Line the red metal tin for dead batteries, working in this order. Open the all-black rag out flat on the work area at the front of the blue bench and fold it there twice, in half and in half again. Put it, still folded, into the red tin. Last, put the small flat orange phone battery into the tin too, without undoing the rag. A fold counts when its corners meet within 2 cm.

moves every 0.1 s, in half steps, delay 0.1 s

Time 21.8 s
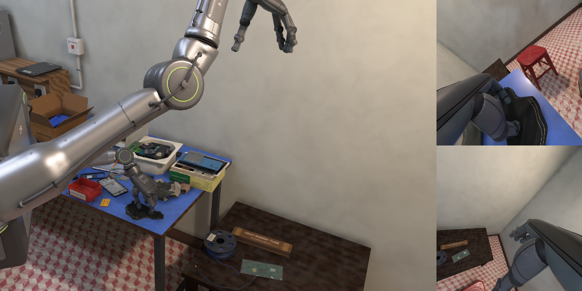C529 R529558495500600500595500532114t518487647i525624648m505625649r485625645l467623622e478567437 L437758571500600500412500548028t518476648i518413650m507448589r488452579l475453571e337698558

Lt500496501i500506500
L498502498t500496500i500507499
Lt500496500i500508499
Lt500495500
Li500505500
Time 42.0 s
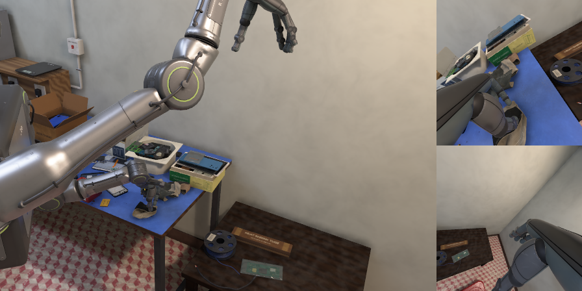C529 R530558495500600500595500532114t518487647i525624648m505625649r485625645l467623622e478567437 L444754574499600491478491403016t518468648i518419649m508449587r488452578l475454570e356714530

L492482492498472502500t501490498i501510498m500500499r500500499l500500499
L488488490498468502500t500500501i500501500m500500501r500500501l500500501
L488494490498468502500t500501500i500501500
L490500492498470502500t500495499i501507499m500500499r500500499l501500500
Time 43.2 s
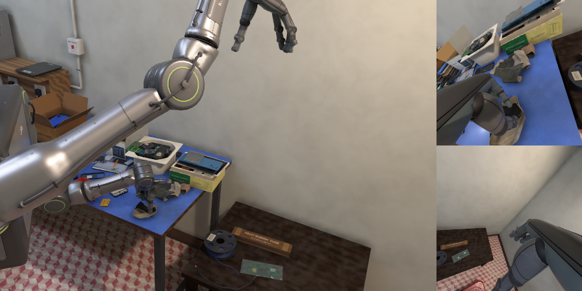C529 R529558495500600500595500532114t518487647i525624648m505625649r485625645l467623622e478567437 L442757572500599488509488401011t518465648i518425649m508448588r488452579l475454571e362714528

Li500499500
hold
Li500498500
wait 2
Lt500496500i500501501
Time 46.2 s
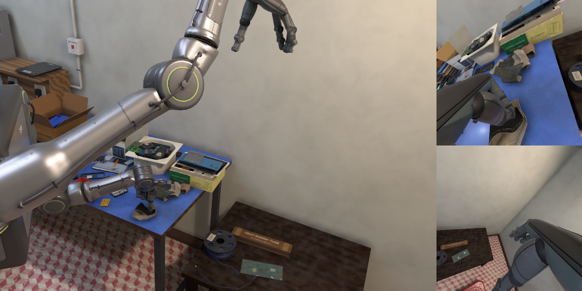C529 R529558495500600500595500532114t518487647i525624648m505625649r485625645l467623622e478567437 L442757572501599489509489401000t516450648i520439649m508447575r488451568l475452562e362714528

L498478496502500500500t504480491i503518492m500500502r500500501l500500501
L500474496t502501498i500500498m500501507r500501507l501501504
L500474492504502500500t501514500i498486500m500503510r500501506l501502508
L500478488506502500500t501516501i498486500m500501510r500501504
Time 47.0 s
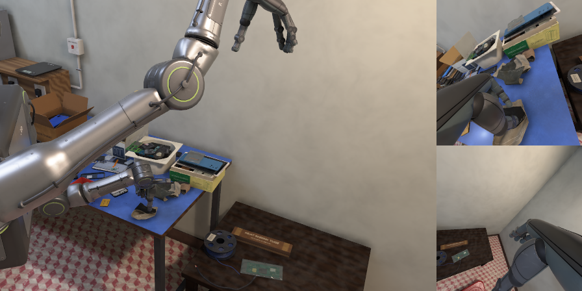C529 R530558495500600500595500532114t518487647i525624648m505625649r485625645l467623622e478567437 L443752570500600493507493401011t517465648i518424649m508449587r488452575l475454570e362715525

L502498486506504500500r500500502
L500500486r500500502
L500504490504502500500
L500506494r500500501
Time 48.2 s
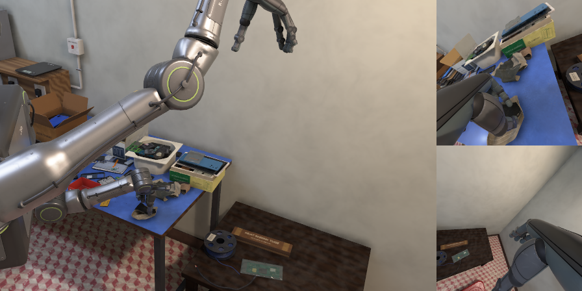C529 R529558495500600500595500532114t518487647i525624648m505625649r485625645l467623622e478567437 L443756568500600497506497400012t518465648i519423649m507448589r488452578l474454571e362716519

L498510498
L498508498
L498506498
Li499499500
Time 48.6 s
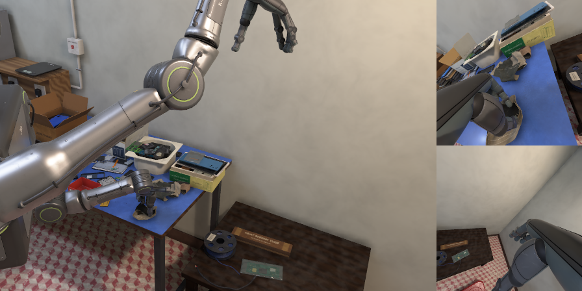C529 R529558495500600500595500532114t518487647i525624648m505625649r485625645l467623622e478567437 L443758568500600497505497400012t518465648i518424649m507448589r488452578l474454571e362716518

hold
Li499498501
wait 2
Lt500497500i500501500
Lt500495500i500504500
hold
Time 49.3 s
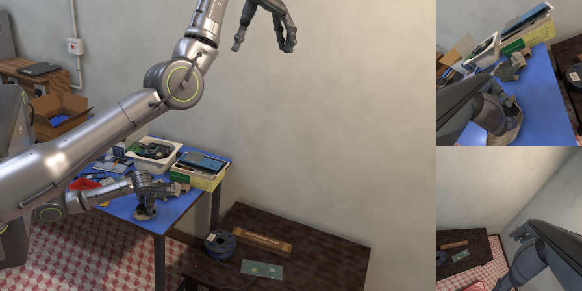C529 R529558495500600500595500532114t518487647i525624648m505625649r485625645l467623622e478567437 L443758568500600497505497400011t518465648i518424649m507448589r488452578l474454571e362716518

Lt500495500i500504500
Lt500496500i500505500
Lt500496500
Lt500495500i501505500
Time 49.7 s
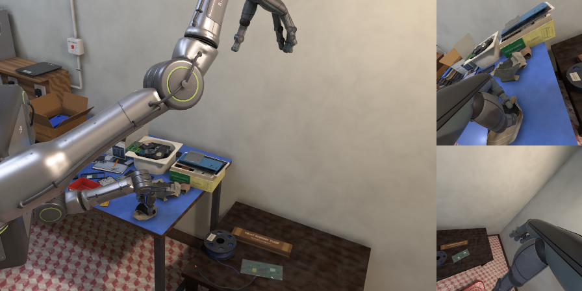C529 R529558495500600500595500532114t518487647i525624648m505625649r485625645l467623622e478567437 L443758569500600498506498400003t518459648i518428649m507448589r488452578l474454571e362716518

Lt500495500i501506500
Lt500495500
Lt500495500i501506500
Lt500495500i501507500
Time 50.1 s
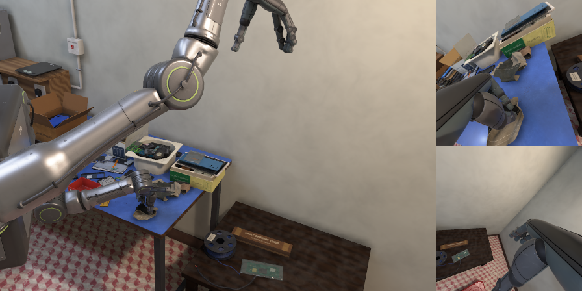C529 R529558495500600500595500532114t518487647i525624648m505625649r485625645l467623622e478567437 L443757569500600497506497400000t518454648i519433650m507448589r488452578l474454571e362716518

Lt500494499i500502499
Lt500493499i500501499
Lt501486495i502515495m500500498r500500499l500500499
Lt503475490i505526490m501500496r500500496l501500497
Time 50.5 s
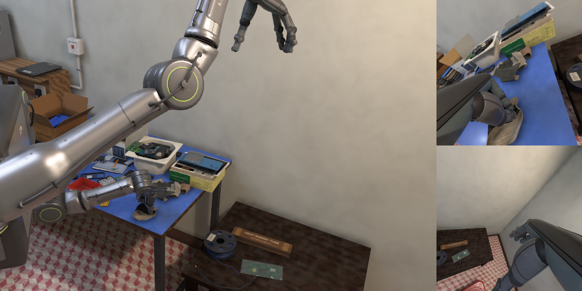C529 R529558495500600500595500532114t518487647i525624648m505625649r485625645l467623622e478567437 L443758569500600497506497400000t517452649i519435650m507448589r488452578l474454571e362716518

Lt504466485i507534484
Lm500500496r500500497l501499497
Lm500500496r500500497l501499497
Lm500500496r500500497l501499497
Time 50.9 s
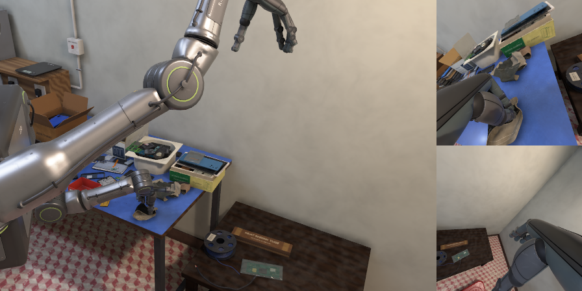C529 R529558495500600500595500532114t518487647i525624648m505625649r485625645l467623622e478567437 L443758569500600497506497400000t517452649i519436650m507448584r488452574l475453567e362716518

Lm500500496r500500497l500499497
Lm500500496r500499497l500500497
Lr500499497l500500497
Lm500500497r500499497l500499497
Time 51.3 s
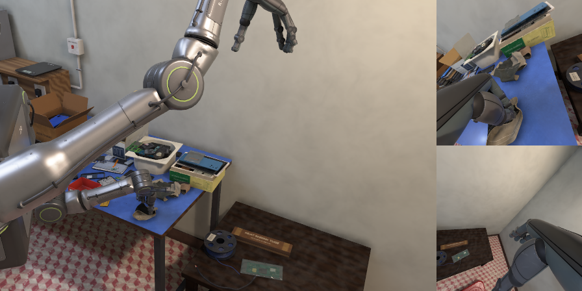C529 R529558495500600500595500532114t518487647i525624648m505625649r485625645l467623622e478567437 L443758569500600497506497400000t517452649i519436650m508448579r489451570l475452563e362716518

Lm500499497
Lr499499498
L500498498500500500500m500499498r499498499l500499499
L498496498r499498499
L498492496
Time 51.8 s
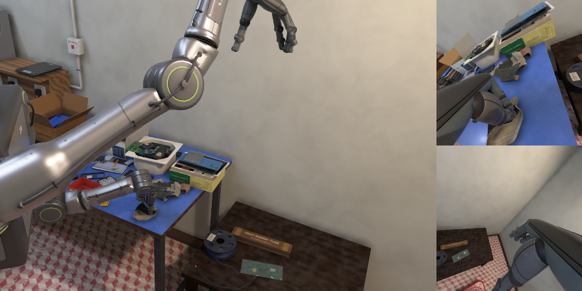C529 R529558495500600500595500532114t518487647i525624648m505625649r485625645l467623622e478567437 L443757569500600497506497400000t517452649i519436650m508446575r488450567l474451561e362716518

L498486496
L498478496
L498470498
L498462498
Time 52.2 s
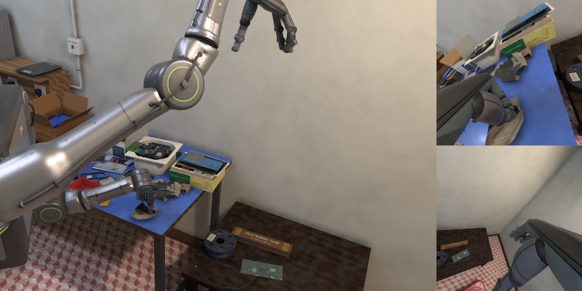C529 R530558495500600500595500532114t518487647i525624648m505625649r485625645l467623622e478567437 L443756568500600497506497400000t517452649i519437650m508446574r488449567l474450560e362716518

L500458498
L500458498
L500466498
hold
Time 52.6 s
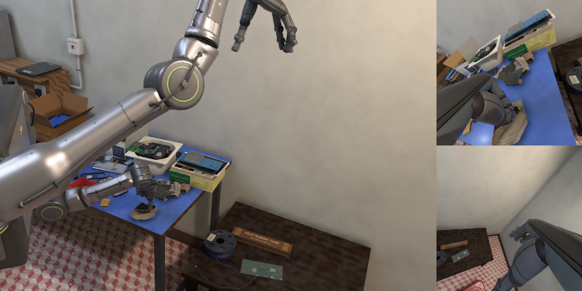C529 R530558495500600500595500532114t518487647i525624648m505625649r485625645l467623622e478567437 L443750568500600497506497400000t517452649i519437650m508446574r488449567l474450560e363716520

hold
hold
hold
hold
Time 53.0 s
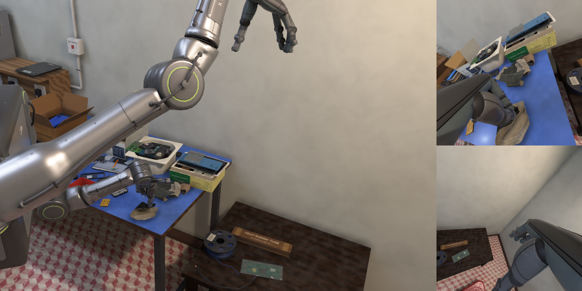C529 R530558495500600500595500532114t518487647i525624648m505625649r485625645l467623622e478567437 L443747568500600497506497400000t517452649i519437650m508446574r488449567l474450560e363716521

hold
hold
hold
hold
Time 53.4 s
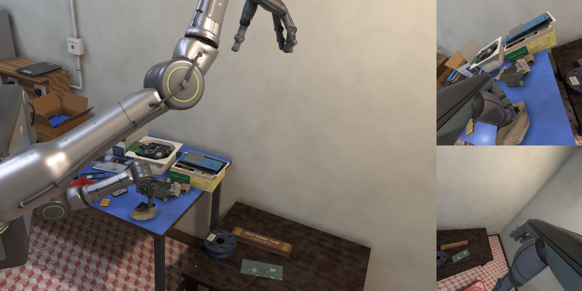C529 R530558495500600500595500532114t518487647i525624648m505625649r485625645l467623622e478567437 L443747568500600497506497400000t517452649i519437650m508446574r488449567l474450560e364716521

hold
hold
hold
hold
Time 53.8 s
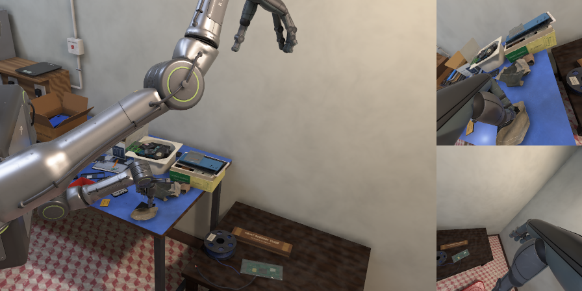C529 R530558495500600500595500532114t518487647i525624648m505625649r485625645l467623622e478567437 L443747568500600497506497400000t517452649i519437650m508446574r488449567l474450560e364716521

hold
hold
hold
hold
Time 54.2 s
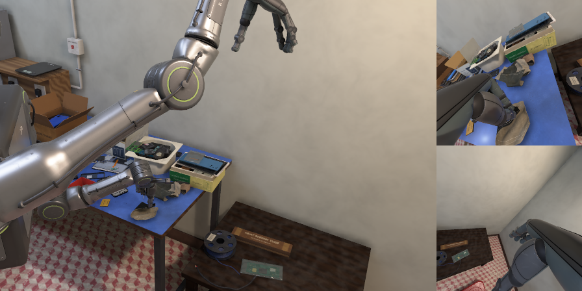C529 R530558495500600500595500532114t518487647i525624648m505625649r485625645l467623622e478567437 L443747568500600497506497400000t517452649i519437650m508446574r488449567l474450560e364716521

hold
hold
hold
hold
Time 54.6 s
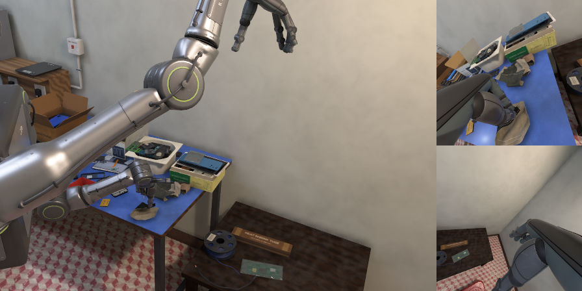C529 R530558495500600500595500532114t518487647i525624648m505625649r485625645l467623622e478567437 L443747568500600497506497400000t517452649i519437650m508446574r488449567l474450560e364716521

hold
hold
hold
hold
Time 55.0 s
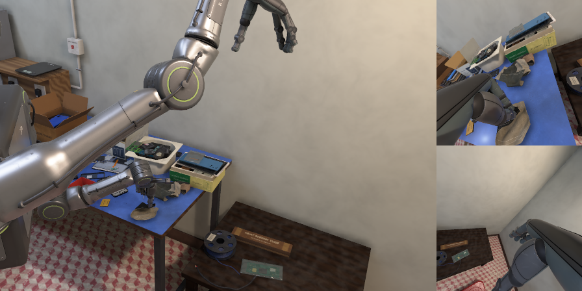C529 R530558495500600500595500532114t518487647i525624648m505625649r485625645l467623622e478567437 L443747568500600497506497400000t517452649i519437650m508446574r488449567l474450560e364716521

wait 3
L502510498
L504522498
L504530498
L504530498
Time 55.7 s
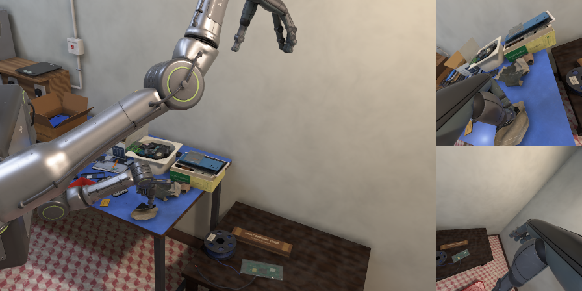C529 R529558495500600500595500532114t518487647i525624648m505625649r485625645l467623622e478567437 L444750568500600497506497400000t517452649i519437650m508446574r488449567l474450560e364716520

L502528500500500500500
L502524498
L500520498
L500516498
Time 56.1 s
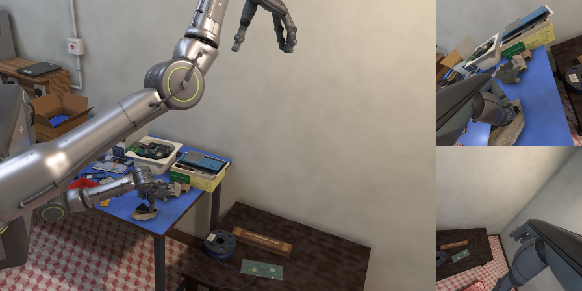C529 R530558495500600500595500532114t518487647i525624648m505625649r485625645l467623622e478567437 L444755569500600497506497400000t517452649i519437650m508446574r488449567l474450560e364716519

L498510498
hold
hold
hold
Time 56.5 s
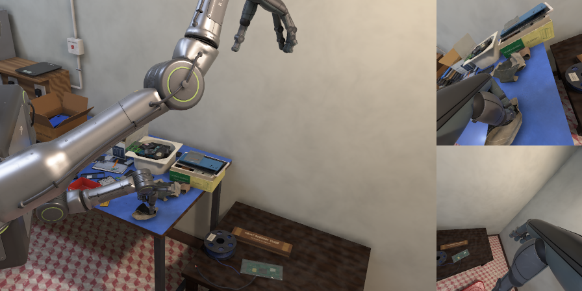C529 R530558495500600500595500532114t518487647i525624648m505625649r485625645l467623622e478567437 L444757568500600497506497400000t517452649i519437650m508446574r488449567l474450560e363716519

hold
Lt503477490i504522490m500501503r500501502l501501502
Lt502497497i501502497m500502508r500503507l501502506
Lt501512499i499488499m500501508r500502506l501502509
Lt500514500i497487499m500500507r500502509l501502507
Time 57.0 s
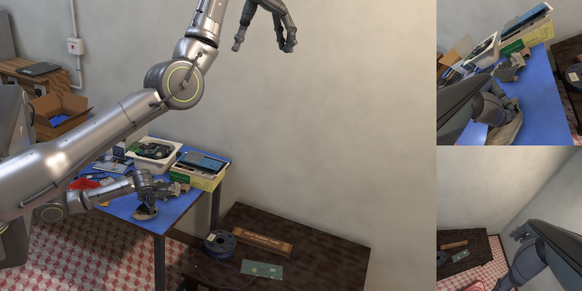C529 R530558495500600500595500532114t518487647i525624648m505625649r485625645l467623622e478567437 L444757568500600497506497400000t518452648i520435650m508448580r488451571l475452564e363716519

Lt500515500i497486500m500500506l500501505
Lt500506500i499495500m500501504
Lt500501500m500500503
hold
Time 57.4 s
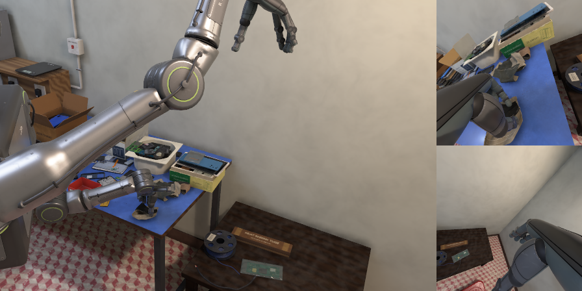C529 R530558495500600500595500532114t518487647i525624648m505625649r485625645l467623622e478567437 L444757568500600497506497400013t518466648i518423649m508448587r488452578l474454571e363716519

Lt500496500i500501500
Lt501492499i501505499m500500498r500499498l501499498
Lt501491498i501507498m500500496r500500496l501499497
hold
Lt500498500i500501500m500500496r500500497l501500497
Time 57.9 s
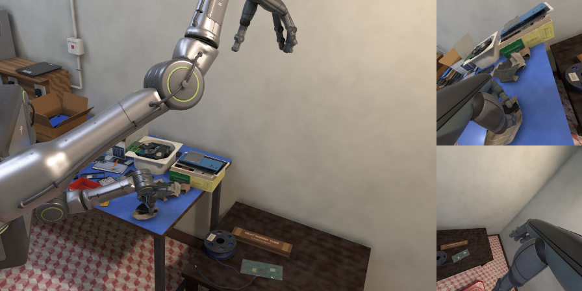C529 R530558495500600500595500532114t518487647i525624648m505625649r485625645l467623622e478567437 L444757568500600497506497400002t519458647i519428647m508448585r488452575l475453569e363716518

Lt499502501i499498501m500500496r500500497l500500497
L500492498t499504501i499496501m500500498l500500498
L500480498t499509501i499492501m500500502r500500501l500500501
L500470498t499515501i499488501r500499504l501501503
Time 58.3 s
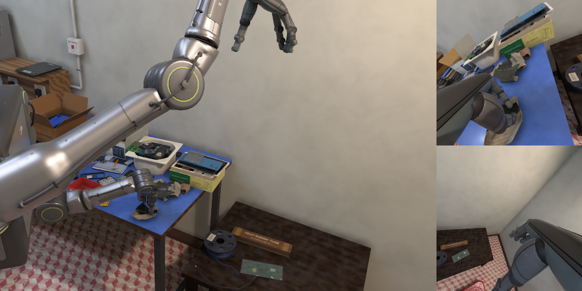C529 R530558495500600500595500532114t518487647i525624648m505625649r485625645l467623622e478567437 L444757568500600497506497400005t518460647i519426648m508448581r488452572l475453566e363716519

L500464498t500515501i500488501r500499504l501502503
L500464498t500510500m499500503r500499504l500501503
L500464498r500500502
L500470498m500500504r500501502
